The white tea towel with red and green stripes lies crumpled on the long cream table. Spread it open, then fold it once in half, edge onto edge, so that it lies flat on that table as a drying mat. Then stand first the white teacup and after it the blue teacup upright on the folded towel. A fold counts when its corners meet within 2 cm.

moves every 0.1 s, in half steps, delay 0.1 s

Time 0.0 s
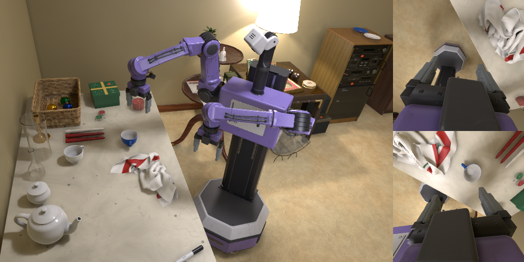C536 R459711575500600500411500545094e533637608 L541724517500600500411500545094e625669513

hold
R500508504e502502494
R497520512e506504483
R492546528497502501500e507508467
R484572544496504502500e502514452
R478598562495506504500e492520438
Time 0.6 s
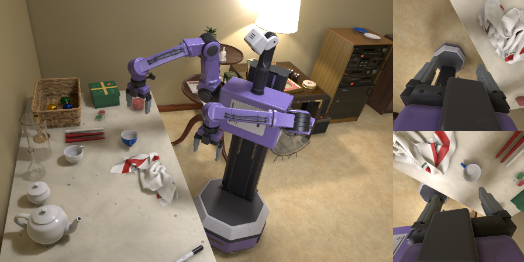C536 R458714577500600500411500545094e534637606 L541724517500600500411500545094e625669513

R473614573495506504500e473522450
R473618576495506504500e453518473
R475616574495504504500e437514498
R479598563495504504500e439512511
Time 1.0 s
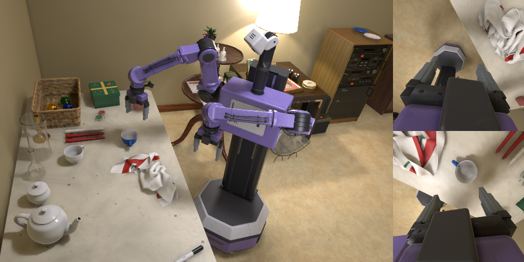C536 R454732588498600496413500548094e530641598 L541724516500600500411500545094e625669513

R486572548
R492542528
R497520512
hold
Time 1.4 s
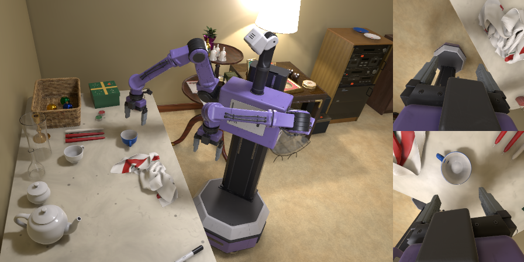C536 R451746597497600494413500550094e521642599 L541724517500600500411500545094e625669513

hold
hold
R499516497
R497534493
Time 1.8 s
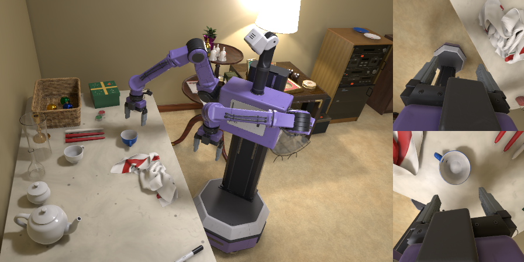C536 R451747597497600494413500550094e521642599 L541724517500600500411500545094e625669513

R495564490
R491582485
R488584478
R484568473
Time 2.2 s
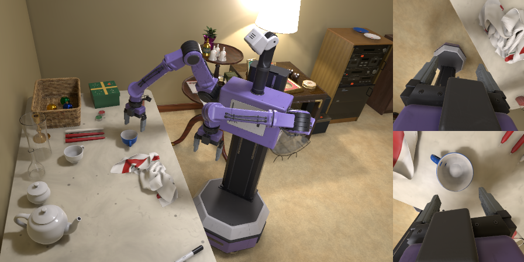C536 R450757595497600494413500550094e515645598 L541724517500600500411500545094e625669513

R481546467497502501500
R480530461
R480520461e482524477
R482514465
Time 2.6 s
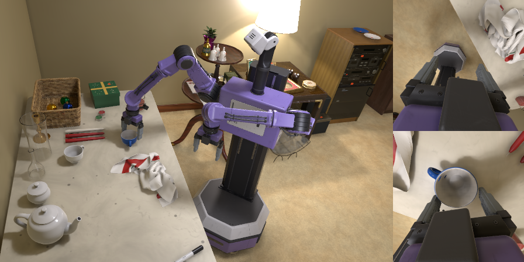C536 R447765589497600494414500551094e508650596 L541724517500600500411500545094e625669513

R488508478
hold
hold
hold
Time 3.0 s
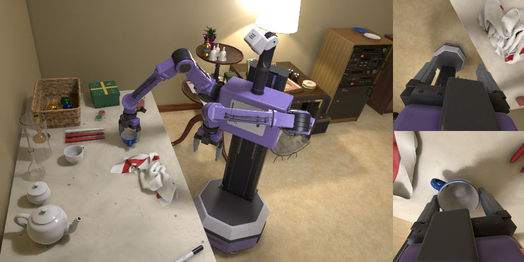C536 R445767586497600493414501551094e506653593 L541724516500600500411500545094e625669513

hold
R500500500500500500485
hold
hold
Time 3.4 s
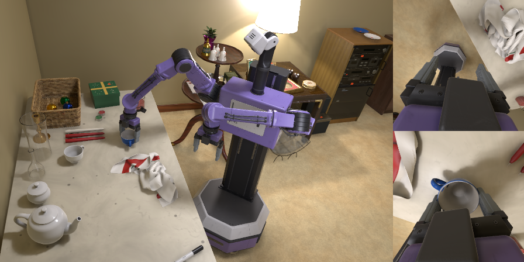C536 R445767586497600493414501551087e506653593 L541724516500600500411500545094e625669513

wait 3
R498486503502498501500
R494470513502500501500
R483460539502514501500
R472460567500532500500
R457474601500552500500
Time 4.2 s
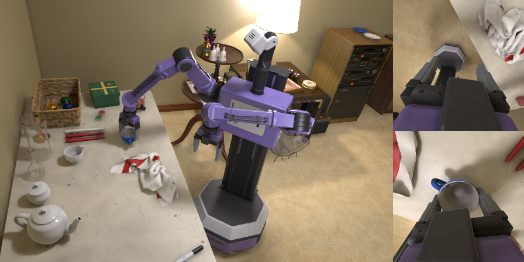C536 R444764588496600494414500551088e507652594 L541724516500600500411500545094e625669513

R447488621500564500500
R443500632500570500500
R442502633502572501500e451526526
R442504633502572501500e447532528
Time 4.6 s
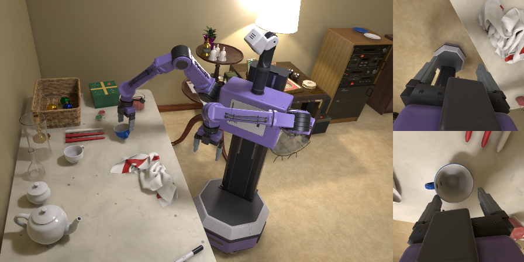C536 R436760606495600495436500577089e503652599 L541724517500600500411500545094e625669513

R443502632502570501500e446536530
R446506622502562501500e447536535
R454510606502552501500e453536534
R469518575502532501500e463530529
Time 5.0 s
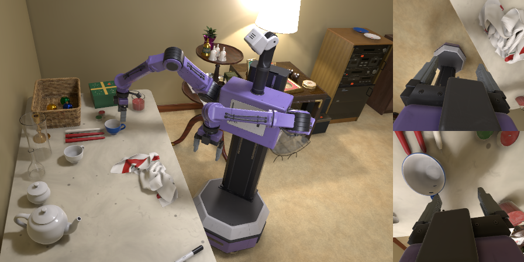C536 R426761628494600498472500596081e494658604 L541724516500600500411500545094e625669513

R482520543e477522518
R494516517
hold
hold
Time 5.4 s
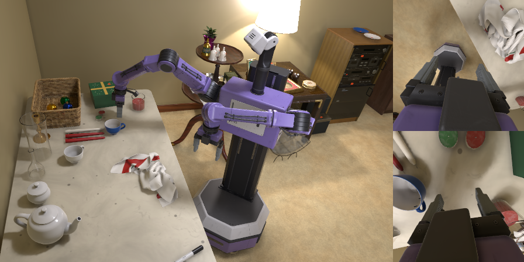C536 R422764638493600499486500599079e489662608 L541724517500600500411500545094e625669513

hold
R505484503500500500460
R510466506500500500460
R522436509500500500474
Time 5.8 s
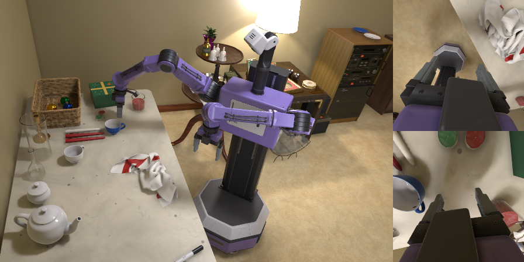C536 R422764638493600500485499599064e489662608 L541724517500600500411500545094e625669513

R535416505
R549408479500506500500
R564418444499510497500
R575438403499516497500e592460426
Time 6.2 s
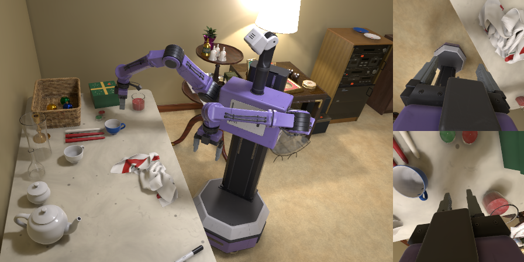C536 R427752639493600500486499599038e496655607 L541724517500600500411500545094e625669513

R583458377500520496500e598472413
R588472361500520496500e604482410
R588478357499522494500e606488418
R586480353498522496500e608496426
